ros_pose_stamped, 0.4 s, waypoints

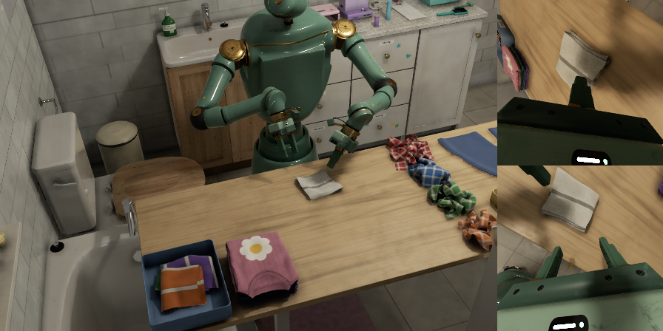R 525 -144 92, 57 10 -82, 62 -71 34, 70. L 615 -15 65, 24 -61 -75, -28 70 -66, 0. Base. Camera 1988 -617 1243, -77 16 -62, 26 96 -7
right_pose: {position: {x: 0.5248, y: -0.1437, z: 0.0916}, orientation: {x: 0.877, y: 0.375, z: 0.293, w: 0.070}}
right_gripper: {position: 0.0696}
left_pose: {position: {x: 0.6149, y: -0.0154, z: 0.0654}, orientation: {x: -0.175, y: 0.920, z: -0.344, w: 0.063}}
left_gripper: {position: 0.0000}
base: {forward: 0.0000, left: 0.0000, turn_left: 0.000}

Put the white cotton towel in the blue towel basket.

right_pose: {position: {x: 0.5038, y: -0.1247, z: 0.0839}, orientation: {x: 0.810, y: 0.458, z: 0.328, w: 0.163}}
left_pose: {position: {x: 0.6212, y: -0.0229, z: 0.0619}, orientation: {x: -0.172, y: 0.923, z: -0.338, w: 0.067}}
left_gripper: {position: 0.0018}
base: {forward: -0.0001, left: 0.0000, turn_left: 0.000}
